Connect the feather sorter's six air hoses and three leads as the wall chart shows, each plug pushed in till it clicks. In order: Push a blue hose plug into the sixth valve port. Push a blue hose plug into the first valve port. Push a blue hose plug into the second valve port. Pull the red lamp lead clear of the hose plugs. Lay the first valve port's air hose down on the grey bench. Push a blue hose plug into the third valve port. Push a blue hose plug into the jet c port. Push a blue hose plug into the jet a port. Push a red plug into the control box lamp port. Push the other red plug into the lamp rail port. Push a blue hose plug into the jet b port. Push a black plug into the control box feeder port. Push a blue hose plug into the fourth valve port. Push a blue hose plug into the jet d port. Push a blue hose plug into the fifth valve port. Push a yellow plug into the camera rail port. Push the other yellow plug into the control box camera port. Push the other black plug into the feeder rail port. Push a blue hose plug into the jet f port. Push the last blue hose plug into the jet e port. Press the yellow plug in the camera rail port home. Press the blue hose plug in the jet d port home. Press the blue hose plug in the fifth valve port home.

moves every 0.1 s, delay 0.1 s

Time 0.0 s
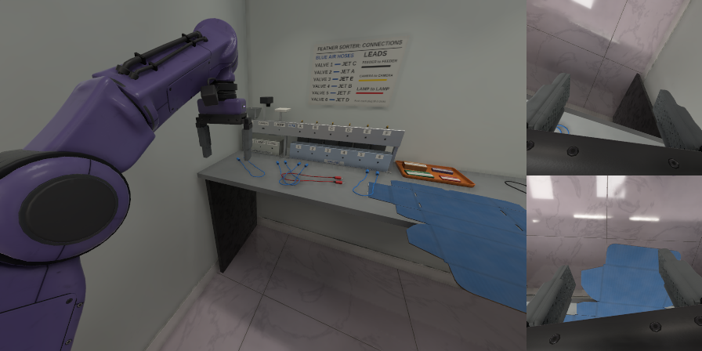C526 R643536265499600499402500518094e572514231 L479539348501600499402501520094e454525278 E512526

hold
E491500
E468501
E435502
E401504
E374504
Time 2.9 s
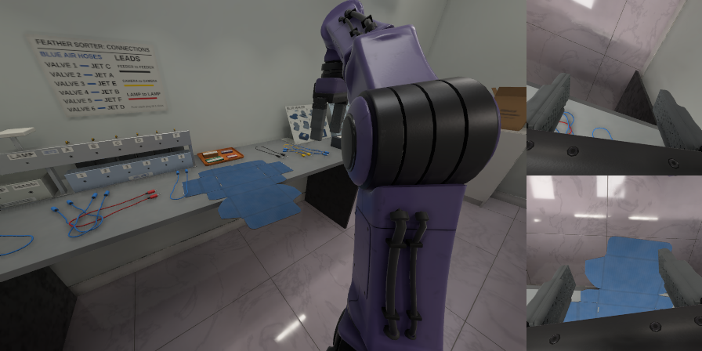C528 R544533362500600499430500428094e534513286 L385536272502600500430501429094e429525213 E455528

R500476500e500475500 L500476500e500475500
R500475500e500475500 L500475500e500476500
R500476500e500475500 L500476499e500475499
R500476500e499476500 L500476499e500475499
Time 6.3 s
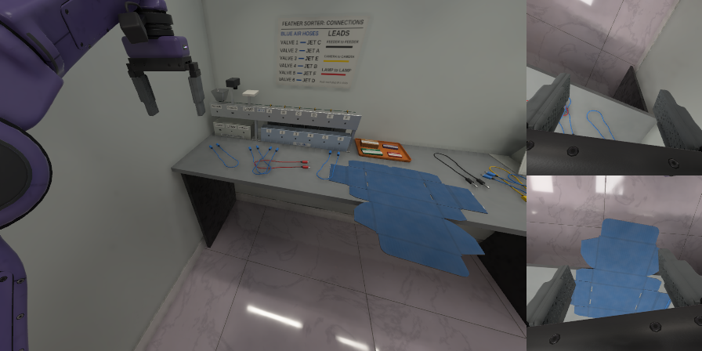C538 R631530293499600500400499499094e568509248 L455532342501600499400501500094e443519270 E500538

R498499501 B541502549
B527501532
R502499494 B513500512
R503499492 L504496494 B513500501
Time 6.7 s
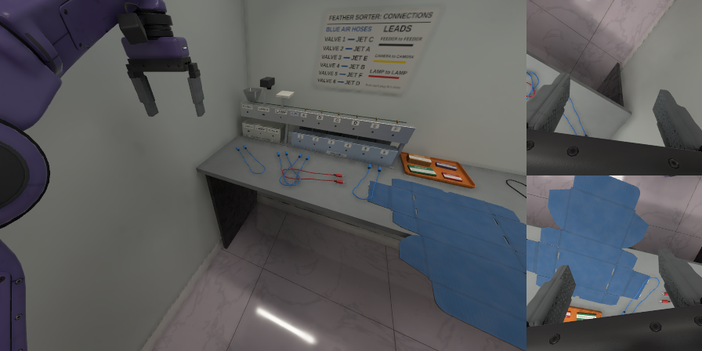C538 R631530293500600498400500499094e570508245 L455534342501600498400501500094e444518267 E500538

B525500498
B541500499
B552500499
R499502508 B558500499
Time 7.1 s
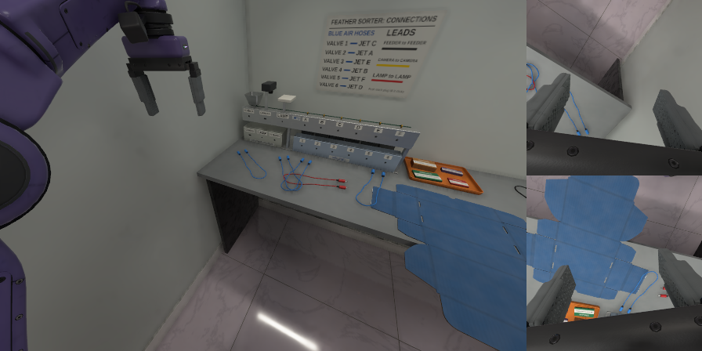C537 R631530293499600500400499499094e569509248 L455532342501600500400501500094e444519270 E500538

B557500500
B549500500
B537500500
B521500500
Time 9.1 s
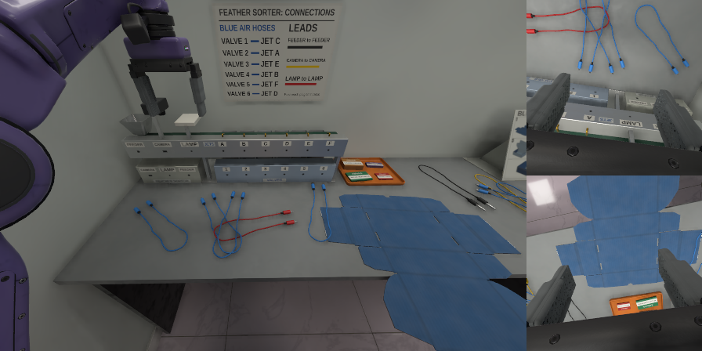C538 R631530293499600499400499499094e569508246 L455533342501600498400501500094e444519268 E500538

hold
hold
hold
hold
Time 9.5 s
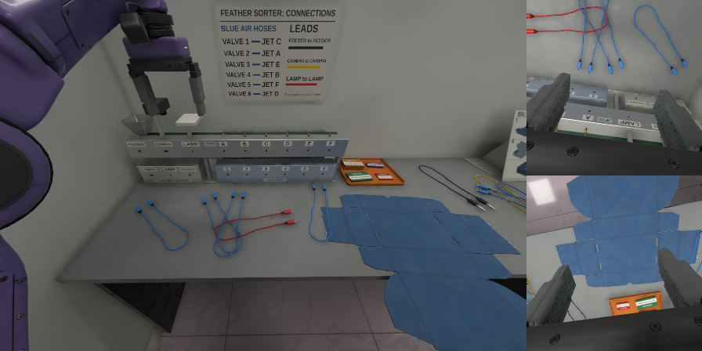C538 R631530293500600499400500499094e569508246 L455533342501600499400501500094e444519268 E500538

hold
hold
hold
R496504504501500500500e492501505 L499504498
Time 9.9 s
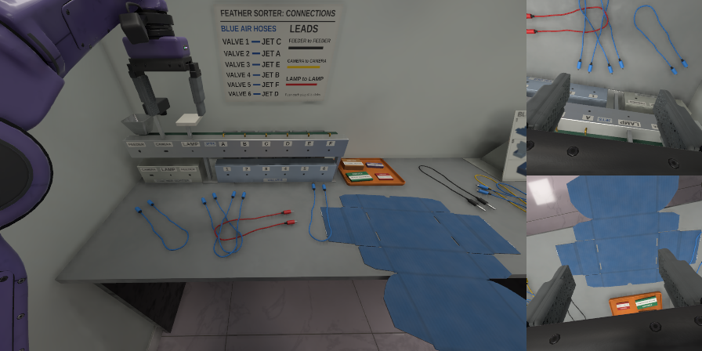C538 R631530293500600499400500499094e569508246 L455533342501600499400501500094e444519268 E500538

R490508509502500500500e484502511 L497508496
R483515516503500500500e473505517 L495514493
R478519521504500500500 L493519491
R475525525505500500500e467506514 L492524490
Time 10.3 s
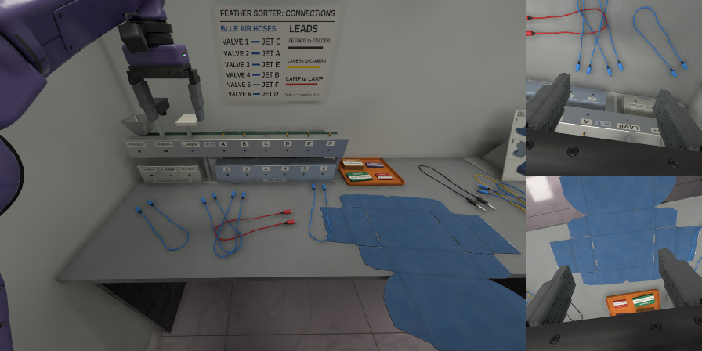C538 R627533297499600502400499499094e564509249 L454537340501600499400501500094e443517265 E500538

R473527527506499500500 L493527489
R472528528506499500500 L494528488
R473527527506500500500 L495528489500499500500
R481518518504500500500e485503499 L496519492
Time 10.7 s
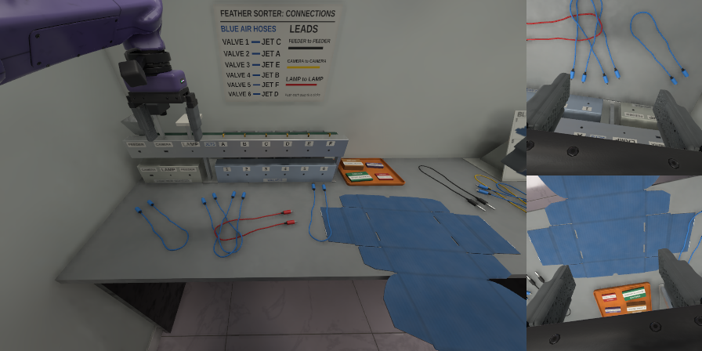C538 R617544307499600509400500498094e553511253 L452547336501600499400501500094e441512256 E500538

R491508509e498498491
R496503504501500500496e506495487 L500503498
R490511511503500500500 L501511495
R480521521505500500500 L499522492
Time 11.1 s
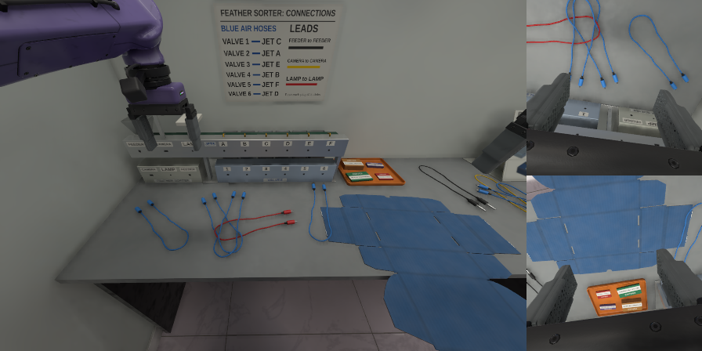C538 R613547311500599512400500498090e550511251 L451551335501600499400501499094e440511252 E500538

R473528529506500500500e485503499 L498529491
R471530531506500500497e490500495 L497530491e490496489
R472530530506499500507e496498491 L500529490e475499494
R473531529506499500500e499498492 L502528489e467502496
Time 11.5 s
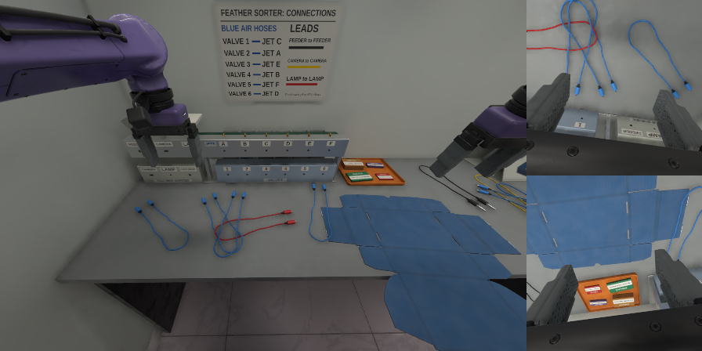C538 R604558321500598518400500498087e546512250 L451561331501600498400501499094e439509248 E500538

R472530530506500500500e501498493 L502529489e468504498
R472530531506500500496 L502529489e475504498
R473530531507500501500e502500501 L504529490e481503499
R475530531507500501493 L505529490
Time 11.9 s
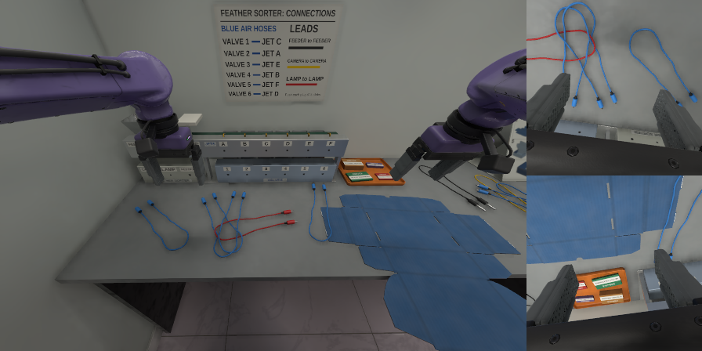C538 R594569332500597525400500498083e545512249 L451572328501600499400501499094e428510247 E500538

R475530530507500501500e502501506 L506529491
R474531529506500500496e504501507 L507529491
R474531530506500500500e509500508 L508529491
R475531531506500500496e509502512 L509529491e498501503
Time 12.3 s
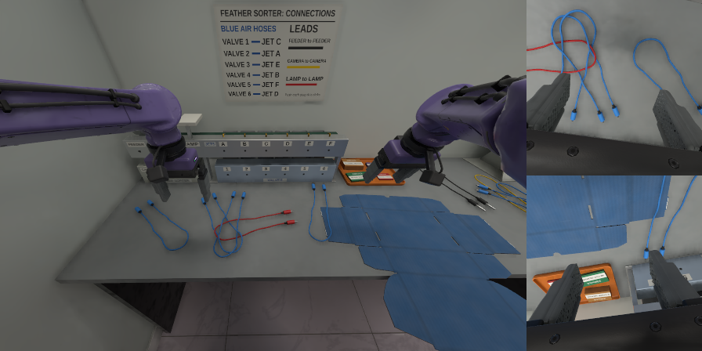C538 R584580343499595532400500498075e545512251 L454583324501600499400501499094e425511247 E500538

R477532531506500500500e510503515 L510528492
R477533531506500500495 L511529492
R476532532506500500500e506508521 L512529492
R477531531506500500496 L512527492
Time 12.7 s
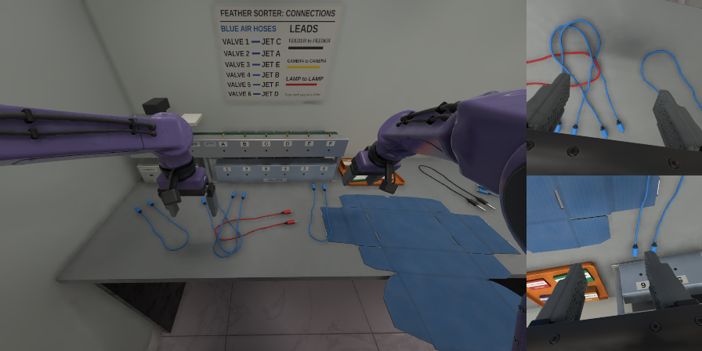C538 R575592354499592539400500498066e548514256 L457593321501600499400501499094e425511248 E500538

R480527529506500501500e506509521 L512524493
R484523524505500501500 L510520495
R488516519504500501500 L508515496
R491511514503500500500 L506510497
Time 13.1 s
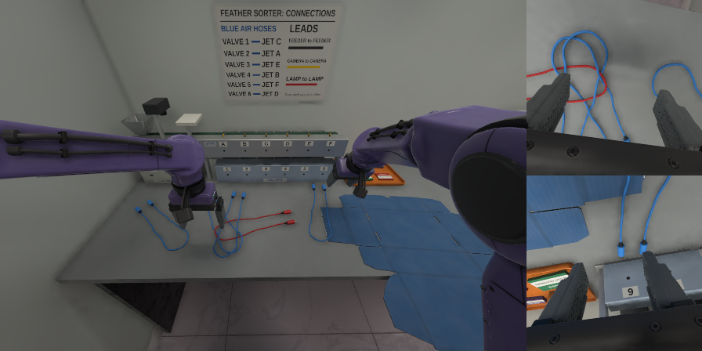C538 R568602364499590544400500498062e549517264 L461602319501600498400501499094e428511250 E500538

R495505508 L503506498
R498502503501500500503
R500500500
R500500500500500500496
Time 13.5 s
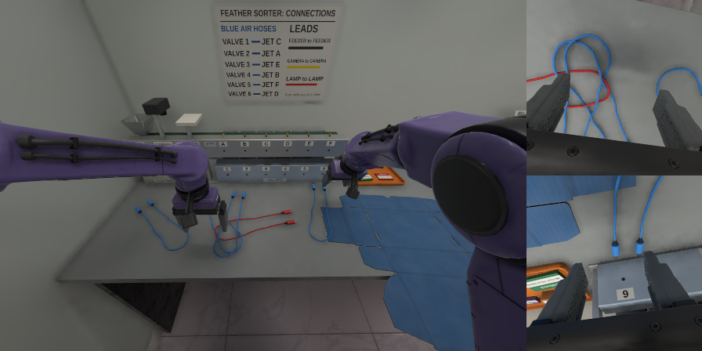C538 R566604366499589546400500498065e549519267 L463604319501600499400501499094e429511251 E500538

hold
R500500500
hold
hold
R500500500500500500496
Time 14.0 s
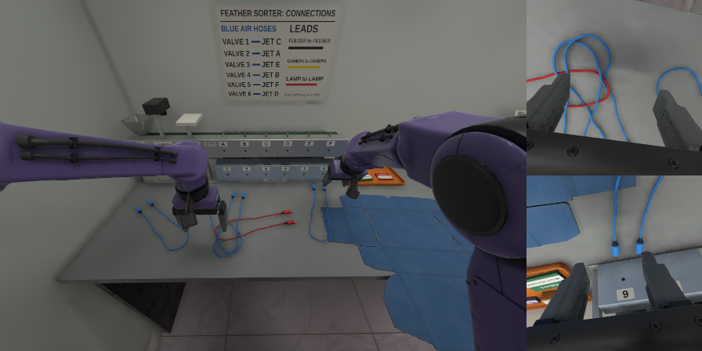C538 R566604366499589546400500498060e549519267 L463604319501600499400501499094e429511251 E500538

R500504504
R500508508498501500493
R500514514497502500500
R500517518496504500491e504515522
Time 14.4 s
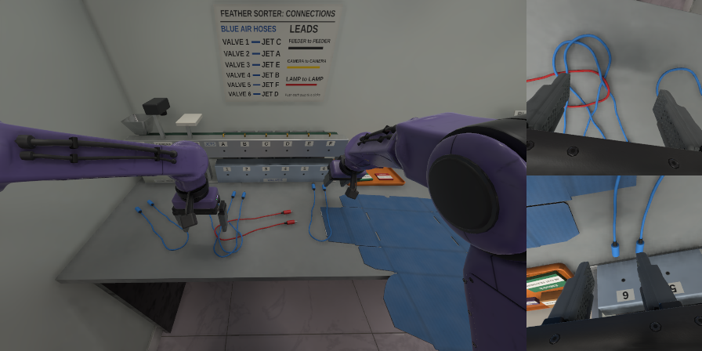C538 R566605368499589545400500498049e549520269 L463604319501600499400501499094e429511252 E500538

R500521522496505500500
R500522524496505501493
R500522523496504500500
R500520520497504500497
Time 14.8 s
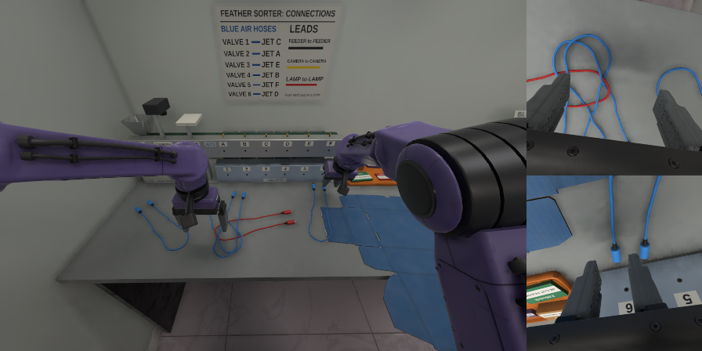C538 R566613375501591540400499503033e549527278 L463604319501600499400501499094e429511251 E500538

R500515514498503500500
R501511510499502500500
hold
hold
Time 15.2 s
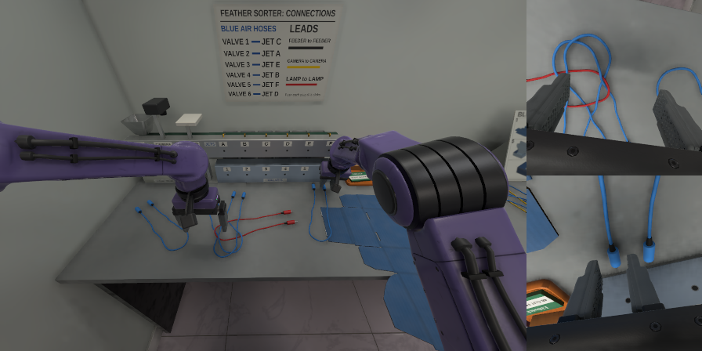C538 R566619381502593537400500507030e550534285 L463604319501600499400501499094e429511251 E500538

hold
hold
R499502501
R500504501500501500500
R500508502
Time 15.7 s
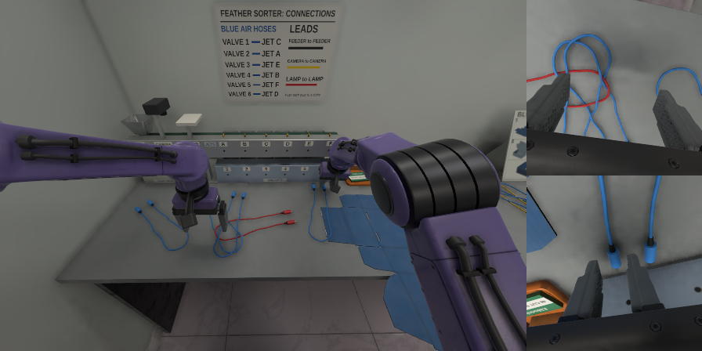C538 R566619381502593537400500508030e550535285 L463604319501600499400501499094e429511251 E500538

R500509502
R499510502
R500509501
R500507501
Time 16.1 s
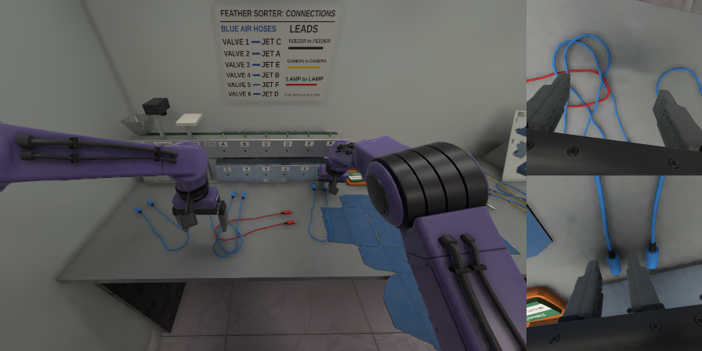C538 R566623382503593537400500509030e550537287 L463604319501600499400501499094e429511251 E500538

R500505501
hold
R500501500
hold
